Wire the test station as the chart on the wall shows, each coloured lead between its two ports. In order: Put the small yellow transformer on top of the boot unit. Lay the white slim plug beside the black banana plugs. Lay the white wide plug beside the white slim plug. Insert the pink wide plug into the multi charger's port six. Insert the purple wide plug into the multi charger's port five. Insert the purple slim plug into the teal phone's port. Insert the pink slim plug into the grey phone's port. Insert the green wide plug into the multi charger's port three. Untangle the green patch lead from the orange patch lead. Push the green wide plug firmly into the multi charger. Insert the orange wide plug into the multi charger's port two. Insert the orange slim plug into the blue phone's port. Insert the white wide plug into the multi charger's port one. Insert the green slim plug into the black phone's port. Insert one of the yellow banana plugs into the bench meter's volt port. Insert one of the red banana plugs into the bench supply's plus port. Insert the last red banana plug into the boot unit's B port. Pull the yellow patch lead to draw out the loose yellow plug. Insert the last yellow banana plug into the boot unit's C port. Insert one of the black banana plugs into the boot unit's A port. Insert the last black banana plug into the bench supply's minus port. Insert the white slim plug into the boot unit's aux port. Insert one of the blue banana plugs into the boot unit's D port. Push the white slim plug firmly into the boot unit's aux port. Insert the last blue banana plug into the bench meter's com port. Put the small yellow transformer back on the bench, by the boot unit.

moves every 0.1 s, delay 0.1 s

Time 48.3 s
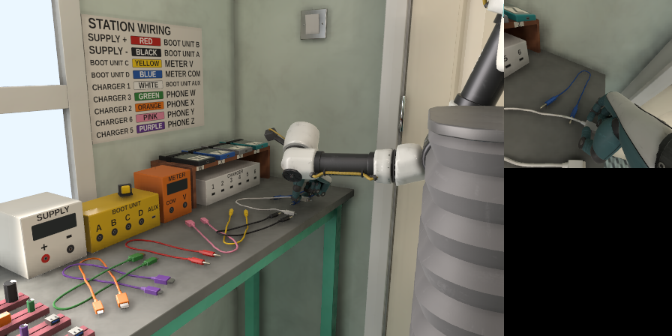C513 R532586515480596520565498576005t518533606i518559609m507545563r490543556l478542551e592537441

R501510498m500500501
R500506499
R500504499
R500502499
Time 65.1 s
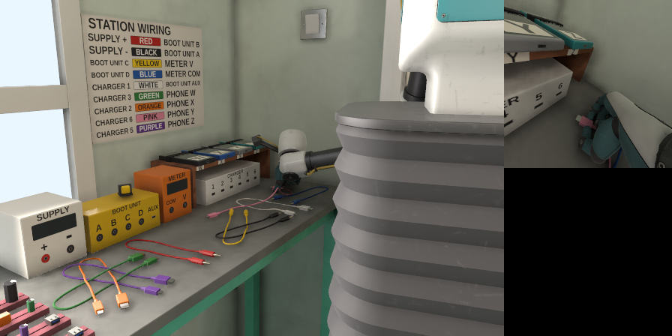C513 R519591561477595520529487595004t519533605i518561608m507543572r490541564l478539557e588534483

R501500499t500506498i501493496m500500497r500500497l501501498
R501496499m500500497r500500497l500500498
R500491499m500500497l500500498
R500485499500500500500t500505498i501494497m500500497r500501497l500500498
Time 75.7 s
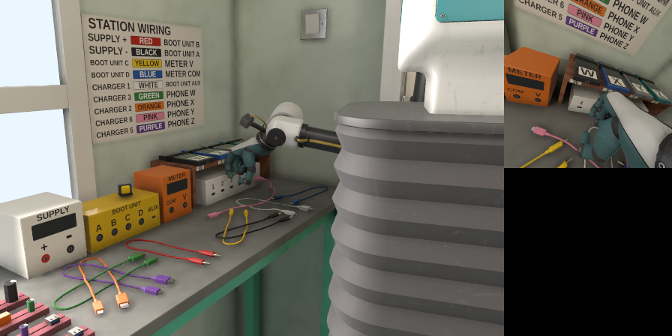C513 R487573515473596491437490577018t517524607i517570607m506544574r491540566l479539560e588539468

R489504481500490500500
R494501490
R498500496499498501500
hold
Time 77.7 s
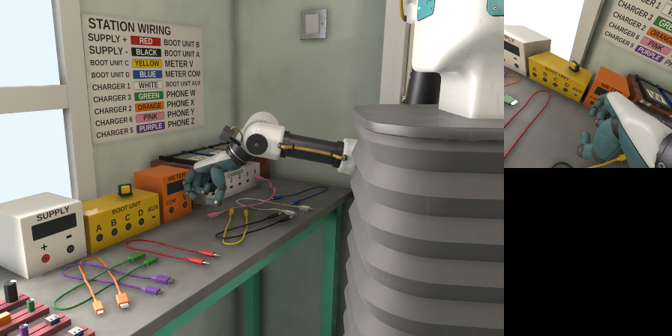C513 R470575479477596482416490554018t517524607i517570607m506544574r491540566l479539560e579540453

hold
hold
hold
hold
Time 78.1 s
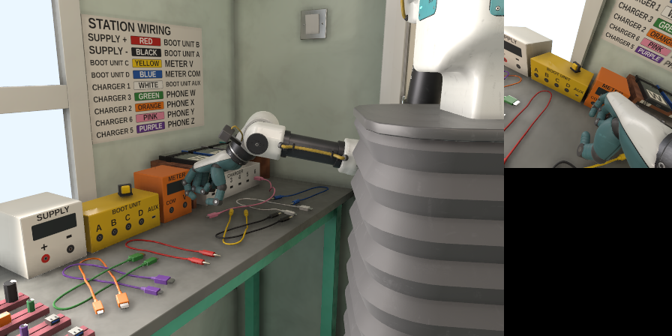C513 R470575478477596483416489554018t517524607i517570607m506544574r491540566l479539560e579540452

R498497492500497500500
R495495482500492500500
R491492469500483500500
R488491461500476500500
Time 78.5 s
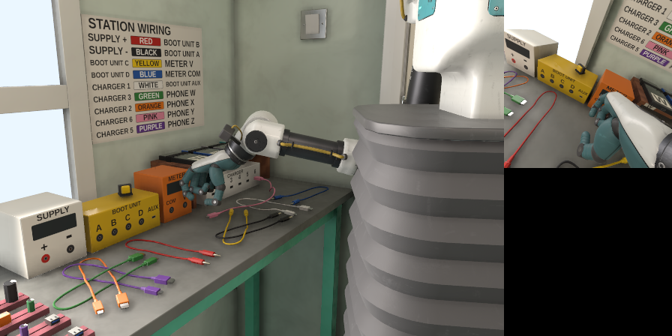C513 R469574474478596481413489548018t517524607i517570607m506544574r491540566l479539560e578541451

R487492457500471501500
R487492458500468501500
R488494460500467501500
R489494463500467500500
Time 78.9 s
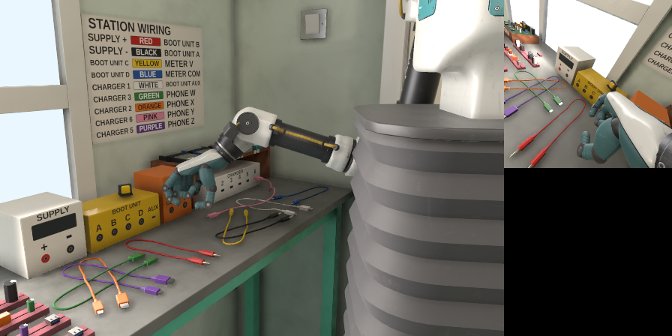C513 R465571458486596474401489512018t517524607i517570607m506544574r491540566l479539560e572541447

R490497464499467500500
R491498464499468500500
R491500462499467501500
R491502461499468501500
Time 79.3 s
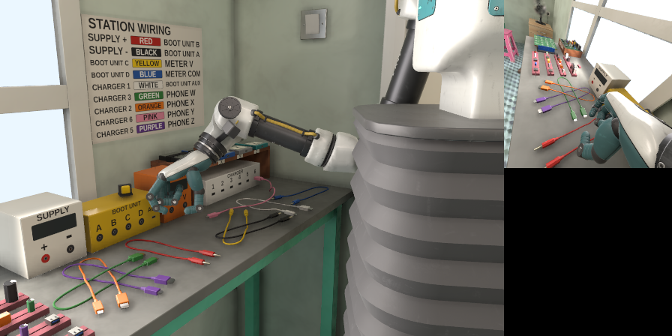C513 R462571444498596471406488469018t517524607i517570607m506544574r491540566l479539560e562540447

R489506459499467500500
R488511458500469500500
R488515459500474500500
R490519462500480500500
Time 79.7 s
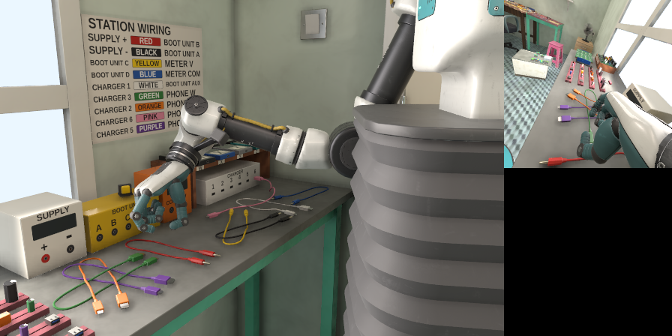C513 R458574428510595472427488433018t517524607i517570607m506544574r491540566l479539560e547536441

R494519473500488500500
R497516485
R500509494
hold
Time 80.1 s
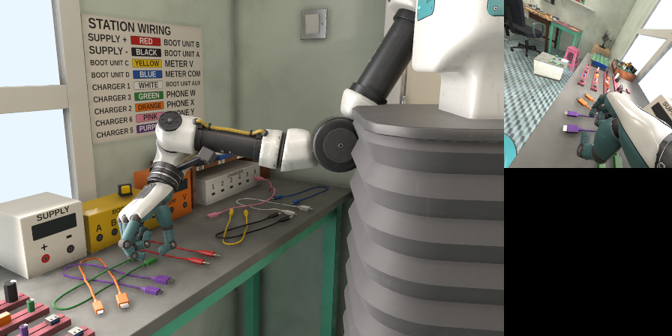C513 R456582419514595473438488423018t517524607i517570607m506544574r491540566l479539560e539532435

R501499499
hold
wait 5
R508511494500501500500
R513522489500502501500
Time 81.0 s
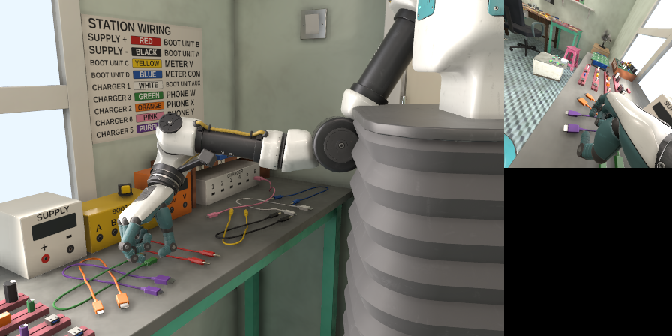C513 R456582419514595473437487423018t517524607i517570607m506544574r491540566l479539560e539532435

R513525490
R506518495
R502511499500500500500
R500505499
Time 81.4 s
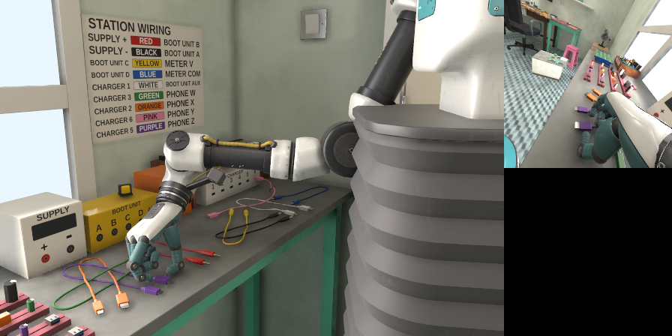C513 R460590416513595473436487424018t517524606i517570607m506544574r491540566l479539560e543534433

hold
R501504498t500504501i501495500
hold
Ri500495500
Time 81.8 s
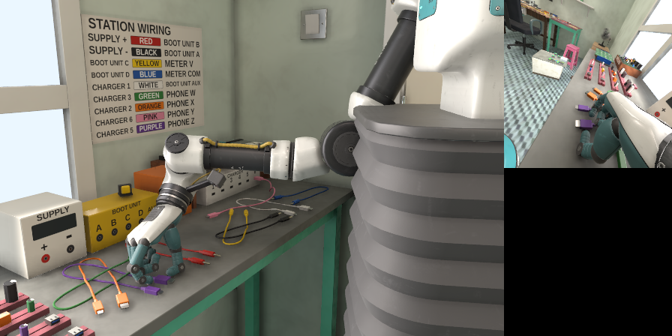C513 R460591416513595473436487424017t518525605i517569607m506544574r491540566l479539560e542533433

Ri500495500
Ri500495500
Rt499502501i501495500
Rt499503501i501495500
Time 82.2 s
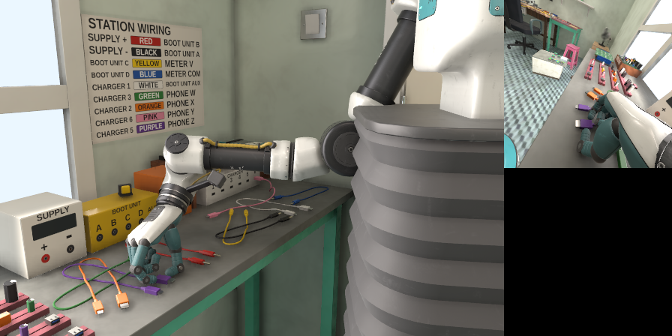C513 R460591416513596473436487424010t518528605i518562608m506544574r491540566l479539560e542533433

Rt499500502i500499500
Rt499501500i500498498m500500499l500500499
Rt500504499i501495497m500500497r500500497l500500497
R501502498t499506499i501493497
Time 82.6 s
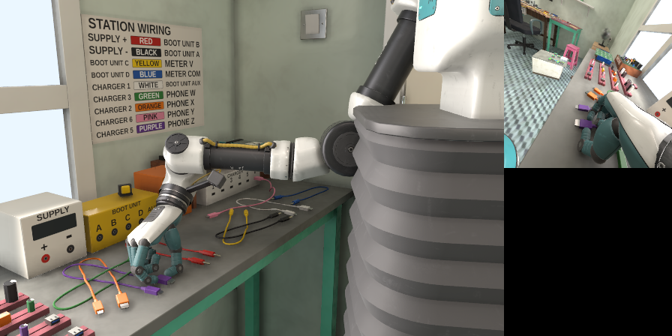C513 R460591416513595473436487424007t518530605i518560608m506544574r491540566l479539560e542533433

R501499498m500500497r500500497l501500497
R501495497t499506499i501492497m500500497r500500497l501501498
R501491498m500500497l501501498
R501487499m500500497r499500497l500500498
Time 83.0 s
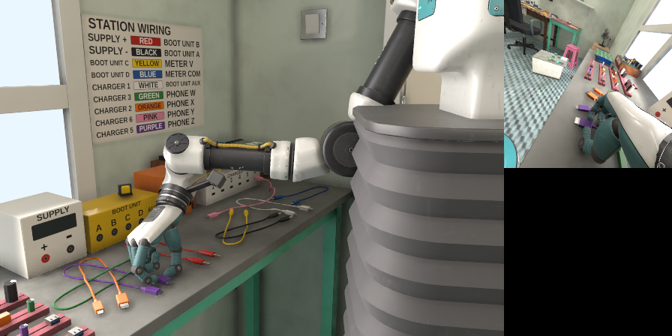C513 R460591416513595473436487424005t518532606i518560608m506544570r491540562l479540556e543534433

R501484500t500503498i501495497m500500497r499500497l500500498
R501483500t500502499i501495498m500500497l500500498
Rr500501499l500501498
R501494499m500501499r500502499l500501499
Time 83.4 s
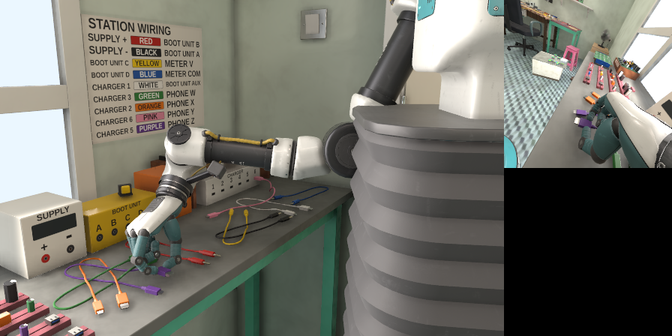C513 R460586416513595473436487424005t519532606i518560608m506544566r490540559l479540553e544534432

hold
hold
hold
R498489500498501498500
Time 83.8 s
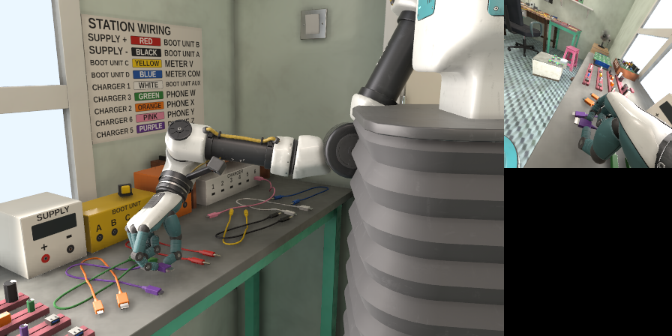C513 R460585416513595473436487424005t519532606i518559608m506545565r490542558l478541552e544534432

R495478501496501496500
R491461502494502493500
R489450502492504490500
R485441502491505489500
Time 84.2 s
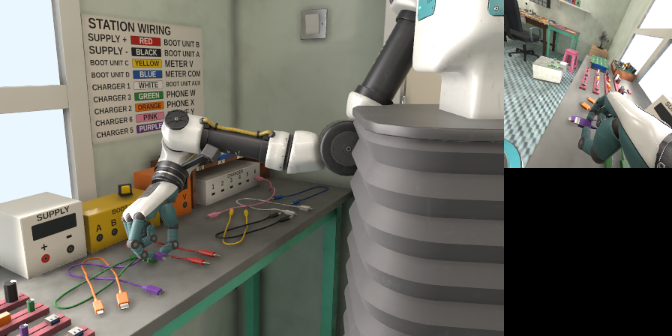C513 R459578416517593468434487426005t519532606i518559608m506545565r490542558l478541552e541533434

R485439502490505488500
R485438502489506488500
R486437501488508488500
R486437499487510489500
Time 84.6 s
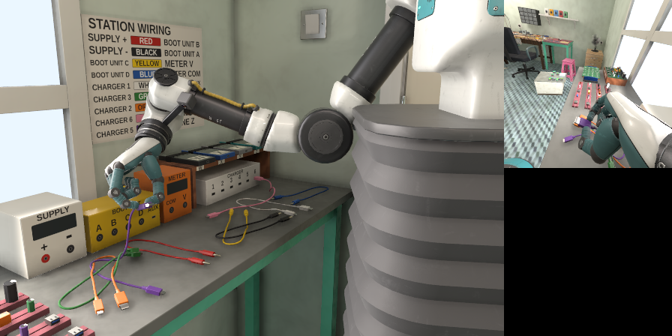C513 R453555417529585455427489432005t519532606i518559608m506545565r490542558l478541552e532528439

R488439497487511490500
R490439498488512492500t500503498
R491438501489512493500
R491437502490512495500
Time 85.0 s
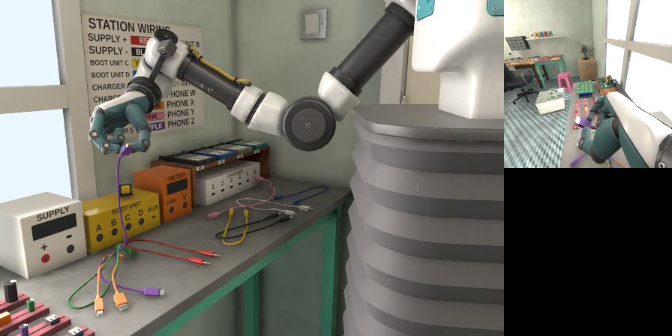C513 R448531416532572438417490445005t519532606i518559608m506545565r490542558l478541552e526523444

R492437503492511496500
R492437503494511497500
R493438504496511498500m500500499
R495438507498511499500
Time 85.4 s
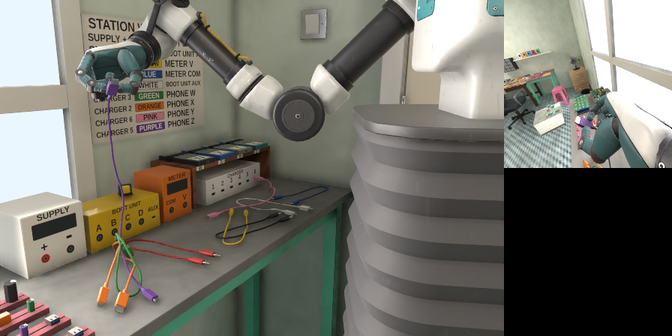C513 R444506417525563426409490460005t519533606i518559608m506545565r490542558l478541552e522519448

R498439512500512500500
R503442521503514501500
R509449530505516501500
R518465541508516502500t500504497r500501499
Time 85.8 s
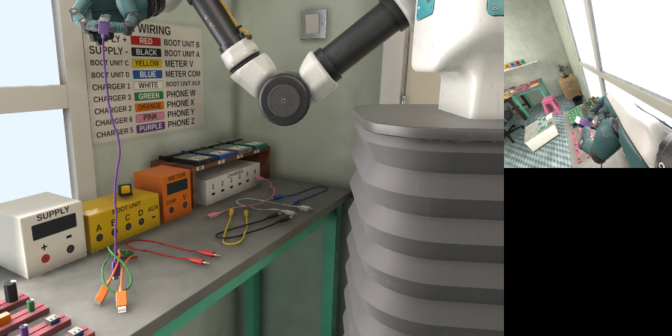C513 R442484422513562423404490475005t519533606i518559608m506545564r490542558l478541552e516512452

R525483548510517501500i501494497m500500499l500501499
R528500552512518500500t499505497i501493497
R529509553512519500500t499506496i501492496r500501499
R528517552512520499500t500507496i502491496
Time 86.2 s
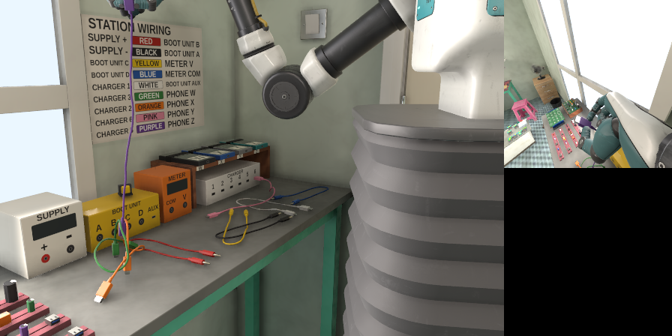C513 R449476441494571430401490497005t519533606i518560609m506545563r490543557l478542551e521511467

R527521549512521498500i502491495
R525523544512521497500
R523522538511519497500
R517517527508515497500
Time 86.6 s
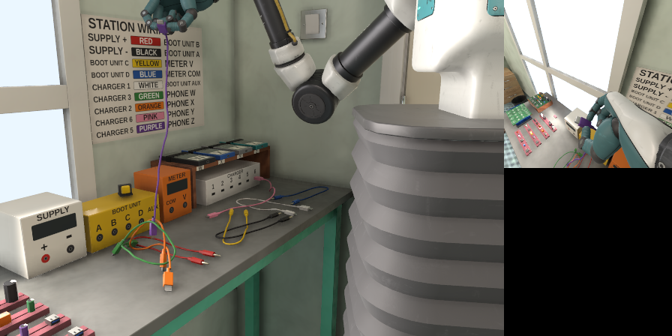C513 R458484462478582446403490524005t519533606i519559609m506545563r490543556l478542551e538514484

R512512517506510498500t500506496i501492496
R506506507503505499500t500505497i501493497
Rt499503498i500496498
hold
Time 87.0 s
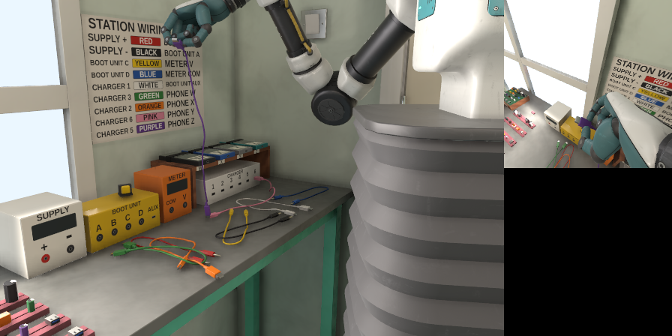C513 R463490471473586457408489537005t519533606i518559609m506545563r490543556l478542551e547515490

Rm500500501r500499500
Ri501495498
hold
hold
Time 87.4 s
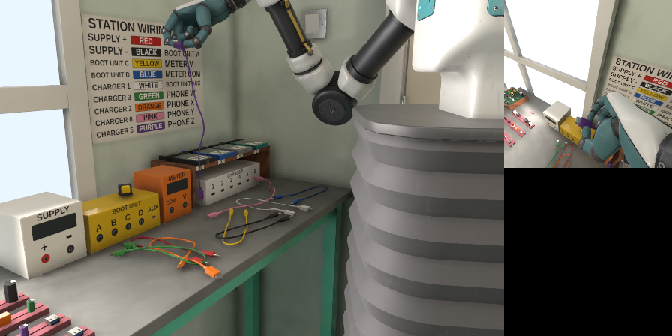C513 R463490471473586457408490538005t518533606i518560609m506545564r490543556l478542551e548515490

hold
R499498497
hold
hold
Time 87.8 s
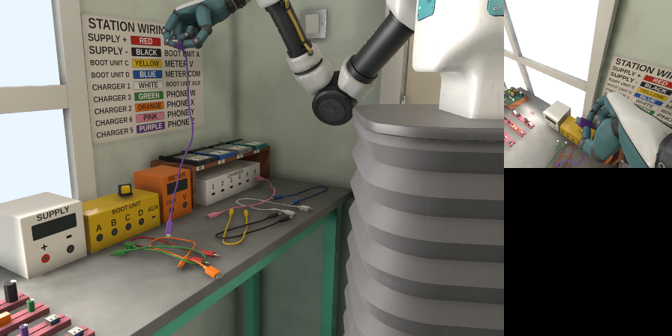C513 R463490471473586457408490538005t518533606i518560609m506545564r490542556l478542551e547516489

hold
hold
hold
hold
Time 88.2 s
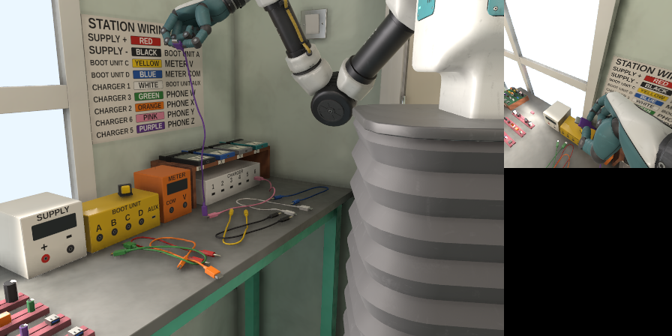C513 R463490470473586457408490538005t518533606i518560609m506545564r490542556l478542551e547516489

hold
hold
hold
hold
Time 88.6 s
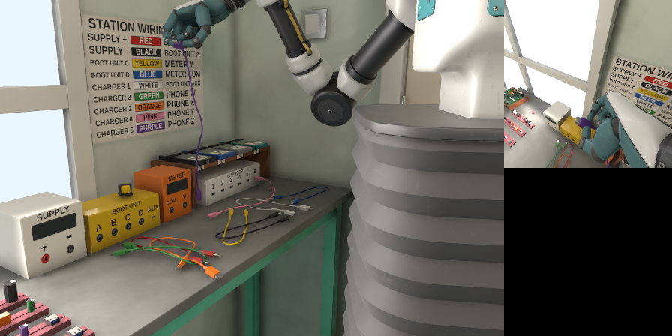C513 R463490470473586457408490538005t518533606i518560609m506545564r490542556l478542551e547516489

hold
hold
hold
hold
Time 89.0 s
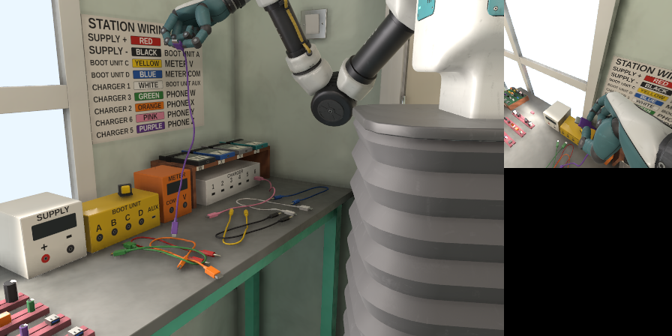C513 R463490470473586457408490538005t518533606i518560609m506545564r490542556l478542551e547516489

hold
hold
hold
hold
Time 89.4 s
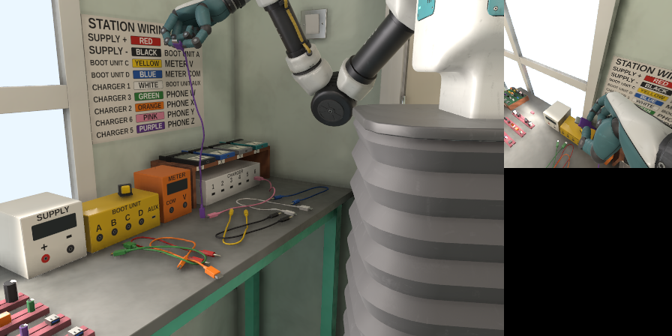C513 R463490470473586457408490538005t518533606i518560609m506545564r490542556l478542551e547516489

hold
hold
hold
hold
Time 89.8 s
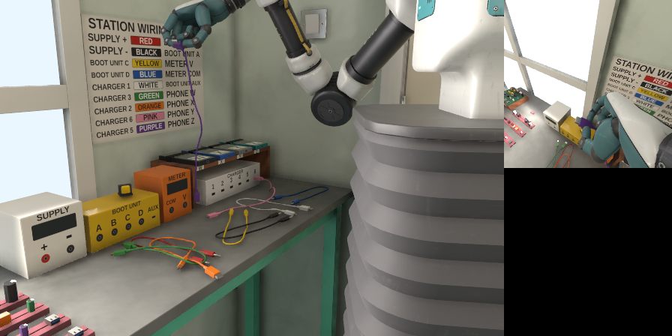C513 R463490470473586457408490538005t518533606i518560609m506545564r490542556l478542551e547516489

hold
hold
hold
hold
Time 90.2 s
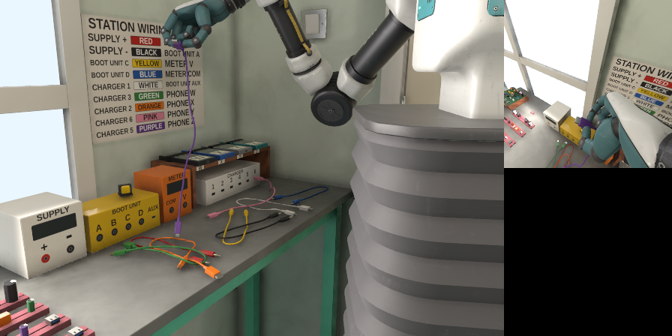C513 R463490470473586457408490538005t518533606i518560609m506545564r490542556l478542551e547516489

hold
hold
hold
hold
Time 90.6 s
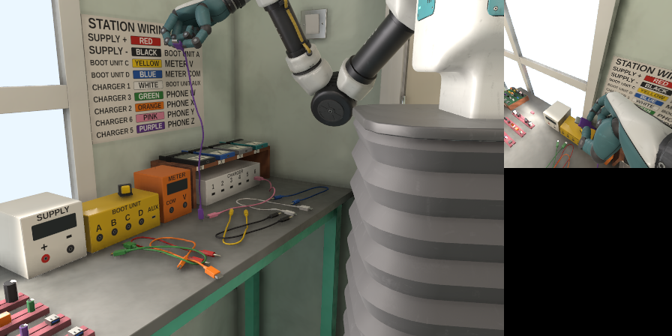C513 R463490470473586457408490538005t518533606i518560609m506545564r490542556l478542551e547516489

hold
hold
hold
hold
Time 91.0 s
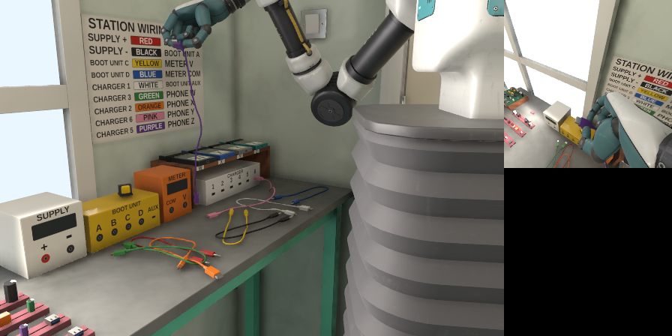C513 R463490470473586457408490538005t518533606i518560609m506545564r490542556l478542551e547516489

hold
hold
hold
hold
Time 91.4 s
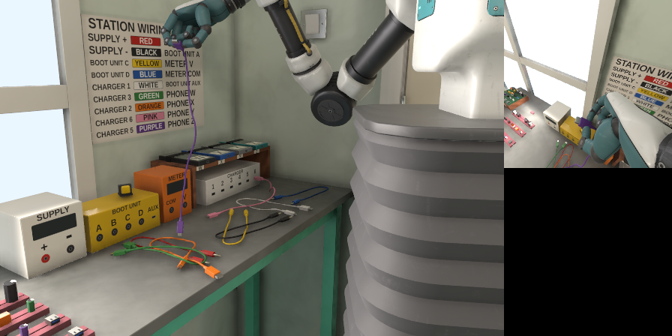C513 R463490470473586457408490538005t518533606i518560609m506545564r490542556l478542551e547516489

hold
hold
hold
hold
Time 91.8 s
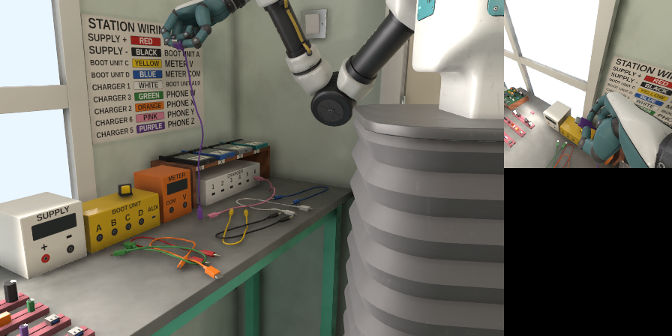C513 R463490470473586457408490538005t518533606i518560609m506545564r490542556l478542551e547516489

hold
hold
hold
hold
